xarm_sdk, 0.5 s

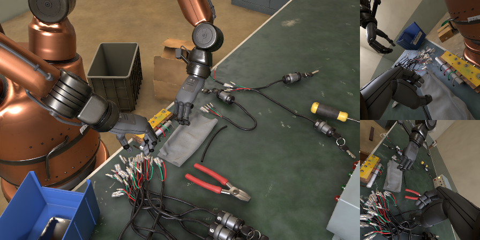R 503 -16 163, 0 -1 -100, 58 81 0, 20, tips 13 23 104, 17 55 105, 3 56 106, -11 56 102. L 473 195 80, 0 -2 -100, -12 99 -2, 30, tips 12 -18 104, 17 -61 105, 3 -60 106, -10 -61 102. Camera 933 -371 755, -47 55 -69, 79 61 -5
right.set_servo_cartesian([503.1, -16.1, 163.1, -179.8, 0.3, 144.4])
right.set_gripper_position(210)
right.move_thumb(12.7, 23.0, 104.5)
right.move_index(17.5, 55.2, 105.0)
right.move_middle(3.3, 55.9, 105.7)
right.move_ring(-10.6, 56.1, 102.1)
left.set_servo_cartesian([472.9, 194.6, 79.9, -179.0, -0.1, -173.2])
left.set_gripper_position(317)
left.move_thumb(12.3, -17.9, 104.4)
left.move_index(17.5, -60.9, 105.1)
left.move_middle(3.3, -60.3, 105.5)
left.move_ring(-10.3, -61.2, 102.3)

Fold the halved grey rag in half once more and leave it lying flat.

right.set_servo_cartesian([503.2, -16.1, 162.8, -179.8, 0.3, 144.3])
right.set_gripper_position(212)
right.move_thumb(12.6, 23.1, 104.5)
right.move_index(17.7, 55.7, 104.6)
right.move_middle(3.3, 55.6, 105.2)
right.move_ring(-10.6, 56.0, 102.4)
left.set_servo_cartesian([473.9, 189.9, 20.7, -179.0, -0.2, -173.7])
left.move_thumb(12.4, -17.7, 104.4)
left.move_index(17.5, -60.9, 105.0)
left.move_middle(3.3, -60.4, 105.5)
